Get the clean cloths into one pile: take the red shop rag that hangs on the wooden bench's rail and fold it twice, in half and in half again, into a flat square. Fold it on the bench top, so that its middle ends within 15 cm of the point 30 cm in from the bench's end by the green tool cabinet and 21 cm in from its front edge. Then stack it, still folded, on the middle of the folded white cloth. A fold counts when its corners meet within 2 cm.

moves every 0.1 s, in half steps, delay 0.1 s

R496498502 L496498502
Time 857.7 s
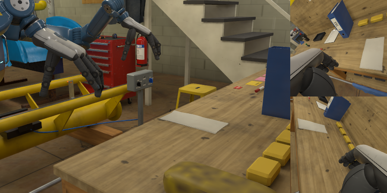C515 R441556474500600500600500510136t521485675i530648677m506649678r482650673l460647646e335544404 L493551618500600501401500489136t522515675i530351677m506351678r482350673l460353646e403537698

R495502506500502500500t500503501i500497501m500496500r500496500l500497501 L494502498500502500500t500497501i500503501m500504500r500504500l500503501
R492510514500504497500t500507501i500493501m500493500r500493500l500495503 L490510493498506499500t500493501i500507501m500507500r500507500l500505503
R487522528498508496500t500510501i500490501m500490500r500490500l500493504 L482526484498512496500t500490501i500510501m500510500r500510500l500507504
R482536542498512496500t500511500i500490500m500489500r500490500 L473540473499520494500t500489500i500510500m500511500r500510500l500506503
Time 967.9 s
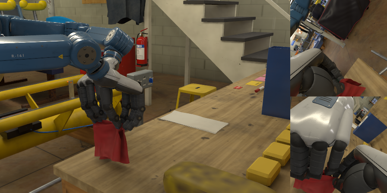C515 R479582469502600502574498567000t524563674i530582679m506577677r483574673l461577655e355519405 L460582489518595473574506568000t521440675i529420679m506425677r482428672l461426655e416523615

R536526546 L538528547
R538530547 L539532548
R539532548 L539534548e498516496
R538536547 L539536545
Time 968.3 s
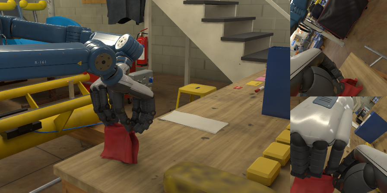C515 R487589479501600501574498568000t524563674i530582679m506577677r483574673l461577655e365523410 L469589499517595473574506567000t521440675i529420679m506425677r482428672l461426655e417528619

R536538543 L536536543
R534538542e552518530 L534540542
R532538541 L532540541
R531536539 L531540539t501493497i500509497m500501499
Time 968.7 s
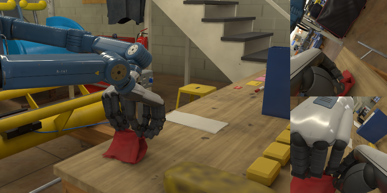C515 R495598488501600501574499568000t524563674i530582679m506577677r483574673l461577655e375527416 L477598508517595472574506567000t521440675i529420679m506425677r482428672l461426655e417532621

R531536539 L529538538
R529534538 L528536537
R525530533 L525530533t501492498
R520524527 L519524528
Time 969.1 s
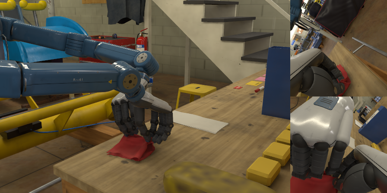C515 R502606496501600501574499568000t524563674i530582679m506577677r483574673l461577655e384532422 L485606516517595472574507567000t522440675i530421678m506426676r482428672l461426655e416537620

R513514519 L510514520t501490497i499510497m500501500
R506506512 L503506512t501492497i499509497
R501500506 L500500507t501494498i499508497
L496498505i499508497
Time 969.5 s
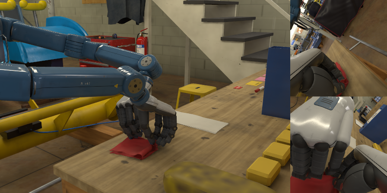C515 R505610499501600501574498568000t524563674i530582679m506577677r483574673l461577655e388534426 L488610519517595473574506567000t522440675i530421679m506426677r482428672l461426655e415538618

hold
Lt501493498
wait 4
R499496502t500514494i499485494 L495496504t501494498m500499500l499499500
R500496503t499504498i500492497m500502500r499506500l500506500 L496496505t500502500i500501499m500494501r500493501l499493501
R501496506t498486502i500505499m500513501r500509499l500515500 L498496506t500515501i500491499m500485501r500490500l499483501
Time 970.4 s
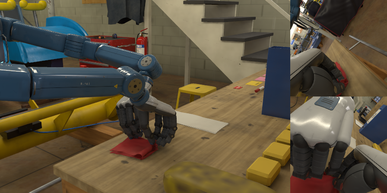C515 R506610499502600501574498568000t524563674i530582679m506577677r483574673l461577655e388534426 L488610520517595473574506568000t522440675i530421679m506426677r482428672l461425655e415538617

R501496508t498475503i500513499m500519501r500516500l500520500 L500494507t500523502i500484500m500481501r500484500l499479500
R505494511t498474503i500516500m500516501r501511499l500514500 L502494511t500520501i500484500m500485500r500481500l501487499
R508494513t499485501i500510500r500512500l500509500 L504494515m500492500l501491499
R508492516r500508500 L507494517l501495499
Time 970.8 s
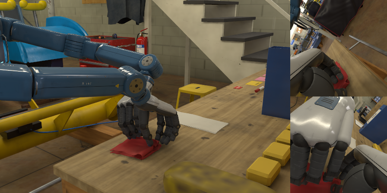C515 R507610501502600501574498568031t522541676i530593678m506594678r483589672l460596655e389534427 L489610521517595473574506567032t521460677i530407678m506407678r482411672l460405656e415538617

R510490517 L507492517l500496500
R511484515 L506484516
R509476514 L506476516
R505462511 L501460516500498500500e503474490
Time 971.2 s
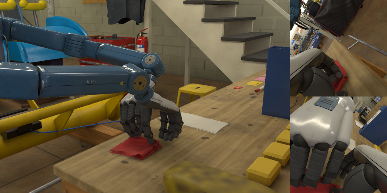C515 R509608504502600501574498567039t521536676i530596678m506596678r483596672l460599655e392535429 L492608524517595473574506567038t521463676i530404678m506404678r482403673l461400655e415537616

R501452506 L493450520
R498454503 L487446532499494502500
R496464502 L477454545496488505500
R497476500 L472462559495484506500
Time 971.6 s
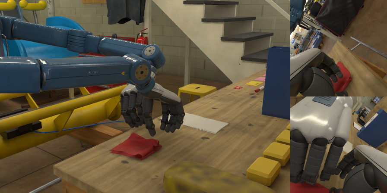C515 R510600505502600501574498567039t521536676i530596678m506596678r483596672l460599655e393532429 L491599528517595474572506569038t521463676i530404678m506404678r482403673l461400655e417532626

R497486500 L467470573493484507500
L466474581491482509500e490532621
R496494502 L465474590492478511500e481532622
R495494504 L464476595492476511500e476522623
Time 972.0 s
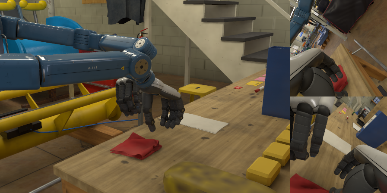C515 R510597505502600501574498567039t521536676i530596678m506596678r483596672l460599655e392531429 L485593542518594473562511578038t521463676i530404678m506404678r482403673l461400655e417534655

R494494505497498498500 L473478589492474511500e471518609
R490494507494498495500 L486486578491472513500e470516589
R486496512493498493500 L499494566489470515500
R482498514491496491500 L508498557489468515500
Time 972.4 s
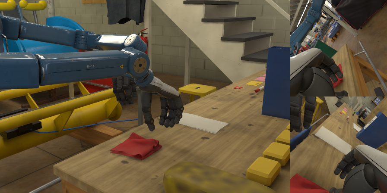C515 R509596505504600499573498568039t521536676i530596678m506596678r483596672l460599655e392530428 L479588560517594471544519588038t521463676i530404678m506404678r482403673l461400655e410537682

R482498514490496490500 L511498553491466513500
R482496514490496490500 L513498554490466510500
R481498516491496491500e503494502 L513498554490468510500e470510552
R483498517490496493500 L513498554490468510500e473504547
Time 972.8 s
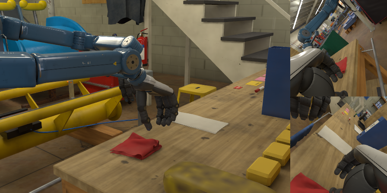C515 R506596508511599492571498570039t521536676i530596678m506596678r483596672l460599655e390529427 L481588572516593468518529594038t521463676i530404678m506404678r482403673l461400655e403540696

R481498516489496492500 L511498553490468510500e472502546
R481500516490496490500 L511500553492466511500
R482498514491496491500 L511498553492466511500
R481498513490496493500 L511498553490468510500
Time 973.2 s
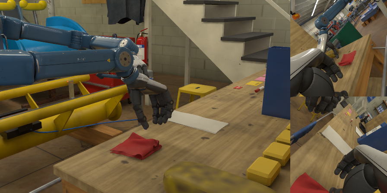C515 R503596511518597485569498572039t521536676i530596678m506596678r483596672l460599655e389528426 L484588583517593466491536593038t521463676i530404678m506404678r482403673l461400655e396539708

R482498514491496491500 L510498551490468510500
R484498516491496491500 L508500547491470509500
R487498511494496495500 L507498535494478505500e486486522
R491498509495498496500 L505496524496486505500e496488509
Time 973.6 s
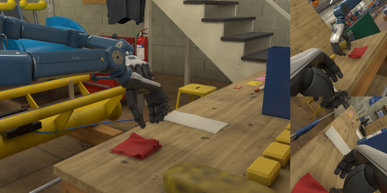C515 R500596513525595480567498574039t521536676i530596678m506596678r483596672l460599655e388528425 L487589593518591463466541585038t521463676i530404678m506404678r482403673l461400655e389537717

R495498504
L498498503
hold
hold
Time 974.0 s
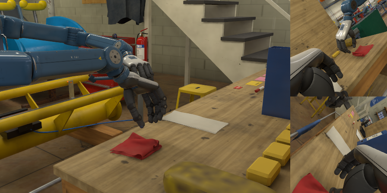C515 R500596514527594478566499575039t521536676i530596678m506596678r483596672l460599655e388529425 L488588596518591463460541582038t521463676i530404678m506404678r482403673l461400655e388535719

R491502496503500507500
R481506489505500514500
R470512481506498522500
R461516475509498529500
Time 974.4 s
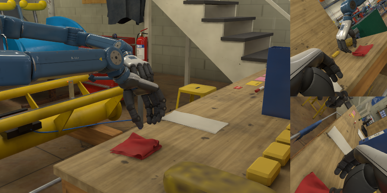C515 R498597512522595480566501575039t521536676i530596678m506596678r483596672l460599655e387528424 L488588597518591463460541582038t521463676i530404678m506404678r482403673l461400655e388535719

R459520471511500533500
R461520472511500533500
R469516478509500526500
R479510485506500519500
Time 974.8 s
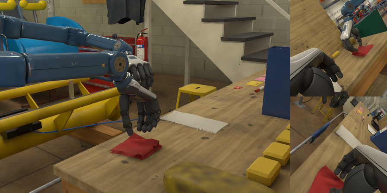C515 R488602507500599487564510576039t521536676i530596678m506596678r483596672l460599655e385528423 L488588596518591463460541582038t521463676i530404678m506404678r482403673l461400655e388535719

R487504493
hold
hold
hold
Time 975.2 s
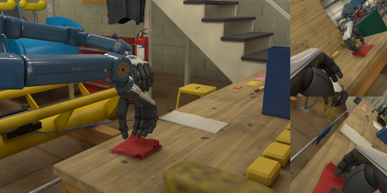C515 R485604505492599489563513577039t521536676i530596678m506596678r483596672l460599655e385529422 L488588596518591463460541582038t521463676i530404678m506404678r482403673l461400655e388535719

R492504504501496506500
R488514506501494508500
R489518505501496506500
R493518503e513502509
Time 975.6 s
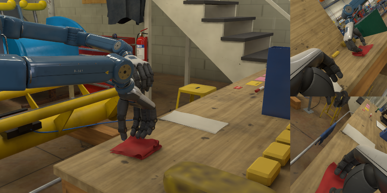C515 R484606505488599490560515578039t521536676i530596678m506596678r483596672l460599655e386529423 L488588596518591463460541582038t521463676i530404678m506404678r482403673l461400655e388535719

R495512504e510500507
R499504504
R501500508
R503500512
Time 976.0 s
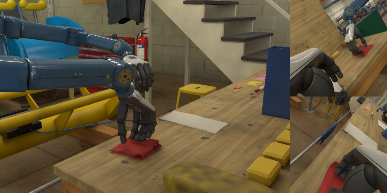C515 R484609506488599490560515578039t521536676i530596678m506596678r483596672l460599655e386529424 L488588596518591463460541582038t521463676i530404678m506404678r482403673l461400655e388535719

R503498512
R503496512
R504496515
R504496515
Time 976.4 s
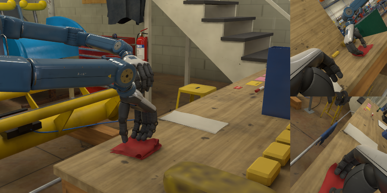C515 R485609508488599490560515579039t521536676i530596678m506596678r483596672l460599655e388530425 L488589596518591463460541582038t521463676i530404678m506404678r482403673l461400655e388535719

R503498512
R503498512
R503498512
R503496512
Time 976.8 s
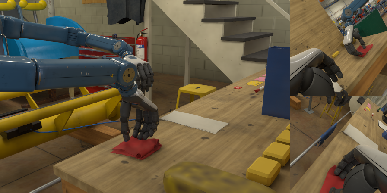C515 R486609511488599490560515578039t521536676i530596678m506596678r483596672l460599655e390531427 L488588596518591463460541582038t521463676i530404678m506404678r482403673l461400655e388535719

R501496508
hold
hold
R496490502 L494498491
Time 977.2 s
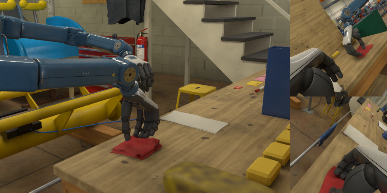C515 R487609512488599490560515578039t521536676i530596678m506596678r483596672l460599655e391531428 L488588596518591463460541582038t521463676i530404678m506404678r482403673l461400655e388535719

R498482503 L491498479
R494472498502500497500 L488498459
R489466492507502493500 L484498444
R480464480512506487500 L480500432501498498500e534476463
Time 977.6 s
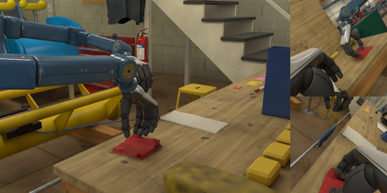C515 R486605512490599491560513579039t521536676i530596678m506596678r483596672l460599655e390530427 L487589590518591463460541582038t521463676i530404678m506404678r482403673l461400655e390534717

R471466475516508484500 L478502428e536468460
R473474476515506486500 L482498443498498499500e527482465
R481484486511504491500 L487500463498498499500e518494476
R491492496506502495500 L493500485e512500484
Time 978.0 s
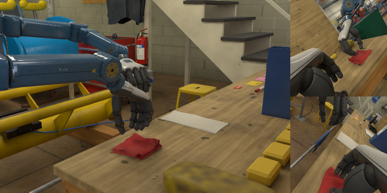C515 R482599507500600502564498576039t521536676i530596678m506596678r483596672l460599655e378528418 L484589576519591463458541581038t521463676i530404678m506404678r482403673l461400655e397528711

L497500498e507504490
L498498503500500500500e501510496
R499496502
hold
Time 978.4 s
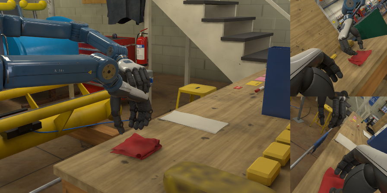C515 R482599507502600504565496576039t521536676i530596678m506596678r483596672l460599655e375528416 L483590575519591464458541581038t521463676i530404678m506404678r482403673l461400655e398527709

R496498502t501501500i500501501 L496496499
Rt521510500i501516502m500507502r499502501
Rt555534490i503551497m500536506r498519504l498506500
Rt570560468i506584478m500582495r497547502l494521498
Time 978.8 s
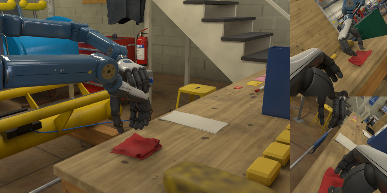C515 R482599507502600504565496576041t534541677i530606679m506601679r482598673l460600655e375527416 L483590574519591464458541581038t521463676i530404678m506404678r482403673l461400655e398527709

Rt551579446i507584461m500599475r495584482l487551485
Rt503581437i504551468m501581461r495579470l486562471
R497496500500500500500t483553459i502520482l490549470
R497498500t486524480i500508492m501509491r499517487l498516488
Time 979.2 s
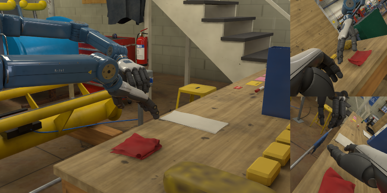C515 R482599507502600504565496576049t593634615i537697644m506710653r476688654l446659636e375527416 L483590575519591464458541581038t521463676i530404678m506404678r482403673l461400655e398527709

Rt495502500i496491509m500487511r499508494l500503497
Rt498480513i487448535m499435532r500477514l501488510
Rt486459519i487400541m500374507r505403519l506446521
Rt470442512i493386522m502370453r510364473l518398495
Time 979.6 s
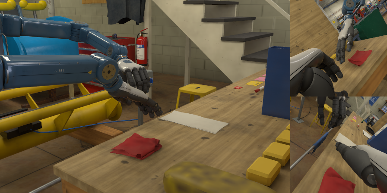C515 R482599507501600504565496576015t579635617i528670667m506673674r475684657l446662633e375527416 L483590575519591464458541581038t521463676i530404678m506404678r482403673l461400655e398527709

Rt457439495i499425503m503419428r509394434l522403451
Rt465455491i501461494m503475448r505456436l507444442
Ri501487496l506488464
Rt492495496i501492498m500499496r501499491l505500491
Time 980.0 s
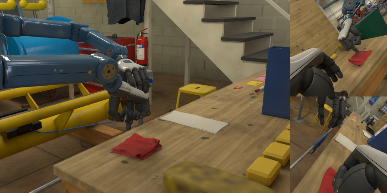C515 R482599507502600504565496576000t536567617i524572678m509563608r485556602l466554593e375527416 L483590575519591464458541581038t521463676i530404678m506404678r482403673l461400655e398527709

Rt497497498r500501494l502501494 Li500499500
Rm500500499r500501495 Lt521493501i501484502m500492503r500499500
Lt556465489i503449497m499469506r499483503l498494500
Ri499500500 Lt571438467i506416478m499421497r497454502l492473497
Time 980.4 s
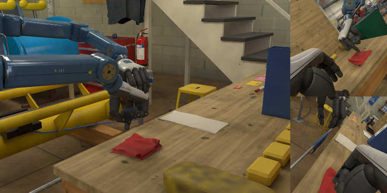C515 R482599507502600504565496576000t531563614i525567677m509562606r486557594l469555585e375527416 L483590575519591464458541581042t534460677i530394679m506399679r482402673l461400655e398527709

Lt550419445i506419464m500404478r494416483l486449485
Lt503419437i504450470m501424470r495420471l486440471
Lt482447457i502480483m501463476r497449473l492458474
Lt486479483i501492492m501485487l498482487
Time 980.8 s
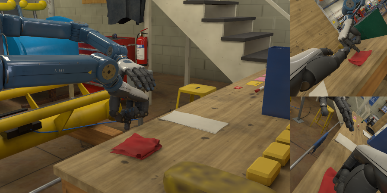C515 R482599507502600504565496576000t530562614i524568677m509562605r486557594l469555585e375527416 L483590574519591463458541581043t595365613i537304646m506297659r476312655l446341635e398527709

Lt501503503i496511510m500502501r499493493l499493493
Lt499521515i487552534m499554525r500527516l500509507
Lt485539519i487599539m500623507r505600517l507558521
Lt466555512i493610521m503632456r510635470l519605496
